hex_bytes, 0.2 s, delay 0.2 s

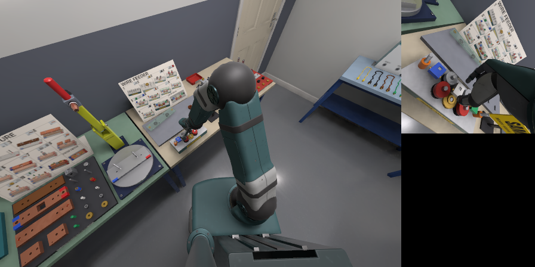R -86 705 479, 13 99 10, -68 1 73, 24, tips 15 19 124, 15 74 126, 6 43 74. Base. Head -2 57. Camera 804, 0 84 54, 100 0 0

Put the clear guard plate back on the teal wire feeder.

8008008008008008009707FE76E80C80D8C480D7F38198FE800800800800800
